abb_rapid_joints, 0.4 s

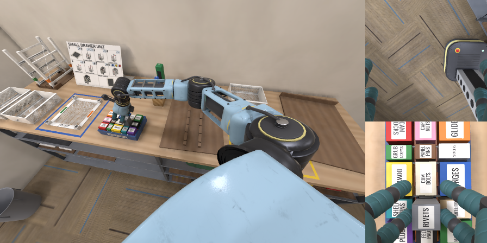R joints 71 25 -78 70 -111 64 -82, 632 -81 893, 33 23 -91, 60 -80 2, 30, tips 19 -23 131, 19 23 131, -19 21 131, -19 -21 131. L joints 3 104 18 105 -70 106 -70, 378 427 1142, 0 0 -100, 0 -100 0, 112, tips 19 66 131, 19 -66 131, -19 -66 131, -19 66 131. Torso joints 706. Base. Head -41 53. Camera 110 -48 1398, 45 -40 -80, -66 -75 0
T_ROB_R: MoveAbsJ [71.4,24.5,-78.3,70.0,-111.5,64.0,-82.2], vmax, fine, tool0;
T_ROB_R: g_MoveTo 29.8;
T_ROB_R: Set_thumb [18.9,-23.2,131.1];
T_ROB_R: Set_index [18.6,22.8,131.2];
T_ROB_R: Set_middle [-18.6,21.2,130.6];
T_ROB_R: Set_ring [-18.6,-21.4,130.8];
T_ROB_L: MoveAbsJ [3.0,104.3,18.0,105.2,-70.0,105.8,-70.1], vmax, fine, tool0;
T_ROB_L: g_MoveTo 111.7;
T_ROB_L: Set_thumb [18.6,66.1,131.1];
T_ROB_L: Set_index [18.6,-66.1,131.0];
T_ROB_L: Set_middle [-18.6,-66.1,131.0];
T_ROB_L: Set_ring [-18.6,66.1,131.0];
Set_torso [706.0];
Set_base [0.0,0.0,0.0];
Set_head [-41.5,52.8];

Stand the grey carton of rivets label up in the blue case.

T_ROB_R: MoveAbsJ [70.4,24.0,-78.7,68.7,-111.9,62.5,-82.7], vmax, fine, tool0;
T_ROB_R: g_MoveTo 29.9;
T_ROB_R: Set_thumb [18.9,-23.3,131.1];
T_ROB_R: Set_index [18.6,22.9,131.1];
T_ROB_R: Set_middle [-18.6,-9.3,115.3];
T_ROB_R: Set_ring [-18.6,8.6,115.8];
Set_base [0.1,0.1,0.0];
Set_head [-41.3,52.7];
